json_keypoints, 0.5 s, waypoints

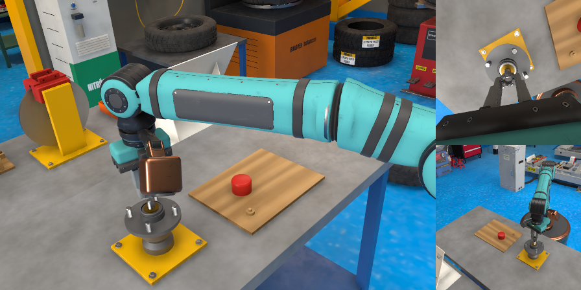R 723 455 171, 0 0 -100, -3 -100 0, 26. Camera 31 674 689, 75 -42 -51, -53 -85 -7
{"arm": {"points": [722.8, 454.7, 290.7, 723.9, 477.8, 170.7, 722.7, 431.7, 170.7]}}

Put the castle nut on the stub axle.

{"arm": {"points": [723.7, 456.0, 283.4, 723.2, 466.7, 163.4, 723.1, 446.3, 163.4]}}
